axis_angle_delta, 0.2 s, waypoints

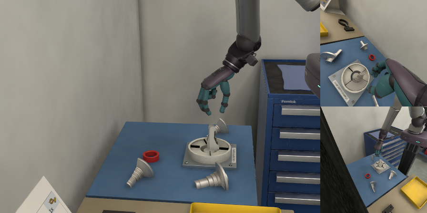R 390 -157 145, -1 7 -100, 99 16 0, 29, tips 15 25 125, 24 69 126, 6 69 125, -10 40 66, -21 39 60. Base. Camera 576 1156 690, -1 -93 -37, -100 2 -3

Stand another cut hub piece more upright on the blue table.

position: -0.8 -1.9 0.2; rotation: 0.08 -0.01 -1.00 18.6; gripper: 2.9; thumb: 0.0 0.0 0.0; middle: 0.0 0.0 0.0; ring: 0.0 0.0 0.0; little: 0.0 0.0 0.0
